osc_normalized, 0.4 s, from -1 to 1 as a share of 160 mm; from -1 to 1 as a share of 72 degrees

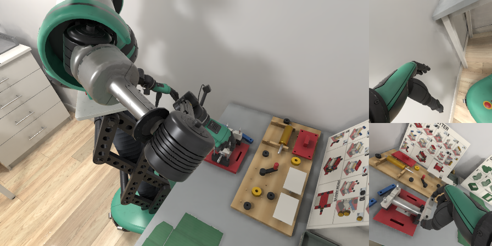R 319 -234 911, 10 10 -99, 70 -71 0, 44, tips 15 6 124, 15 85 125, 6 45 62, -10 42 56, -22 42 51. L 185 247 745, 0 0 -100, -100 0 0, 96, tips 15 12 123, 21 -106 124, 4 -106 125, -13 -107 122, -28 -104 102. Base. Camera 126 -722 1579, 10 69 -72, 97 -24 -9

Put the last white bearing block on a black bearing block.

[0.005, 0.002, -0.264, 0.000, 0.000, 0.000, 0.40, 0.000, 0.000, 0.000, 0.000, 0.000, 0.000, 0.000, 0.000, 0.000, 0.000, 0.000, 0.000, 0.000, 0.000, 0.000, 0.000, 0.000, 0.000, 0.000, 0.000, 0.000, -1.00, 0.000, 0.000, 0.000, 0.000, 0.000, 0.000, 0.000, 0.000, 0.000, 0.000, 0.000, 0.000, 0.000, 0.000, 0.000, 0.000, 0.000, 0.000]
